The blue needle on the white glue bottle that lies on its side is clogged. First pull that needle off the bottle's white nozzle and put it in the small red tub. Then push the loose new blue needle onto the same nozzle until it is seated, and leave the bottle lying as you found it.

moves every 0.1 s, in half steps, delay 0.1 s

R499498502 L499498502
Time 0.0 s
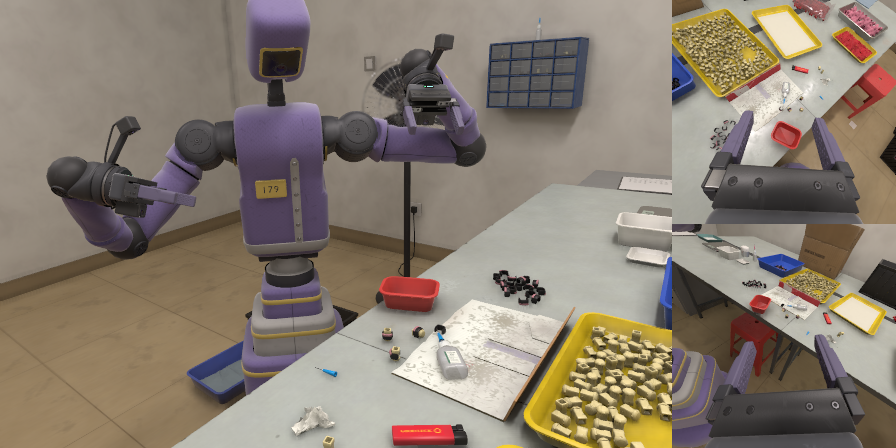C518 R440542428597521489496468405068e393572474 L541522446504554416400495492068e568539508

L499500502
L503504497501500504500
L506508485503500509500e499512489
L510516474507502512500e496510484
L513524462510502515500e496520478
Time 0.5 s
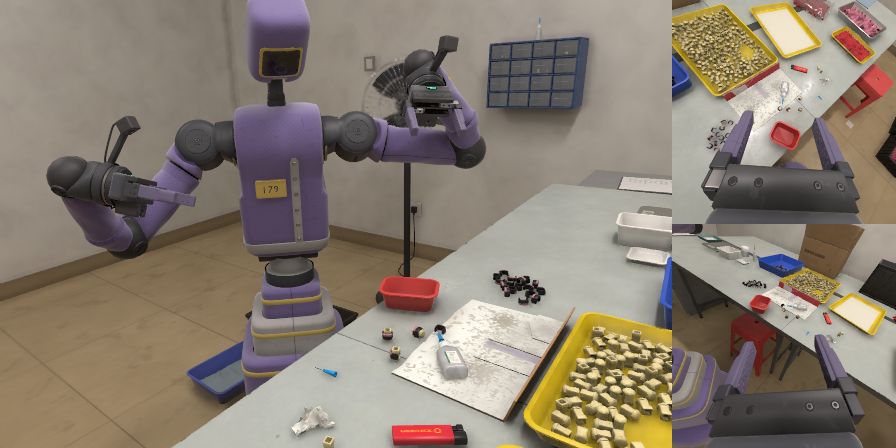C518 R440542428597521489496468405068e393572474 L541523445502555417401491492068e568540506

R499500504 L512536451513502520500e491524466
L509548440517504520500e489524459
L503560432520504516500e486522454
L496572428523504513500e482522449
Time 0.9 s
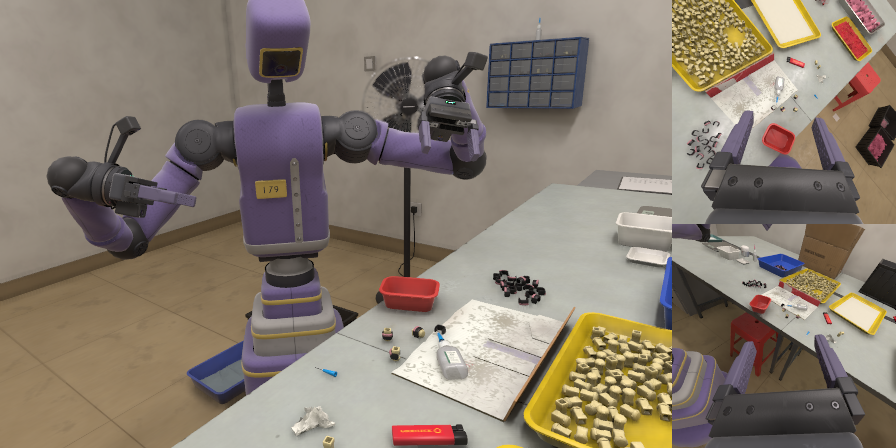C518 R440543429597521489496469405068e393572474 L544531433491563423403478493068e566545500

L486584427524506509500e477520443
L477588431525508501500e475516443
L473588438525510493500e471512441
L470586447524510488500e470504445
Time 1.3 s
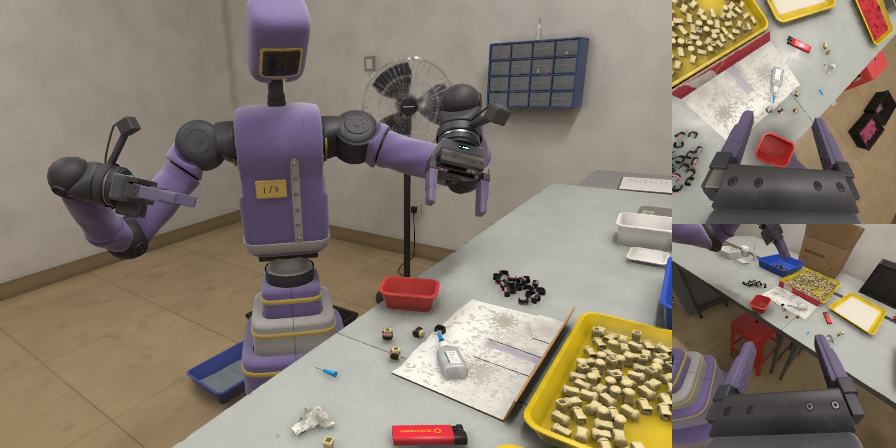C518 R440543429597521489496469405068e393572474 L542550416483576438404473493068e562549488

L473578459522510483500e473498450
L479566467518510480500e474496455
R499498502 L485554475514508481500e476496462
L491540483510506482500e479494471
